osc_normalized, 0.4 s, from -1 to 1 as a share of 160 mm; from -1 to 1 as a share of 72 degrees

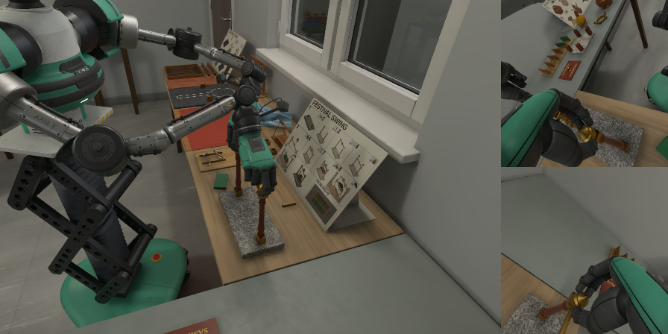R 591 -107 226, 0 0 -100, 49 -87 0, 20, tips 15 28 124, 24 64 125, 6 63 125, -10 43 56, -22 42 51. L 491 89 224, 0 1 -100, 19 98 1, 20, tips 16 -29 124, 24 -63 125, 6 -65 126, -10 -42 58, -22 -41 53. Base. Camera 643 -688 697, -12 81 -58, 99 15 1

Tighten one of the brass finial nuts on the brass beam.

[-0.002, 0.002, 0.005, -0.001, 0.000, 0.349, 0.30, 0.001, -0.034, 0.001, 0.000, 0.043, 0.001, 0.000, 0.049, 0.001, 0.001, -0.011, 0.026, 0.000, -0.001, 0.023, 0.001, -0.006, 0.001, 0.002, 0.002, 0.354, 0.32, 0.000, 0.037, 0.002, 0.001, -0.046, 0.001, 0.000, -0.034, 0.001, 0.002, 0.002, 0.018, -0.002, 0.000, 0.012, 0.000, 0.000, 0.000]
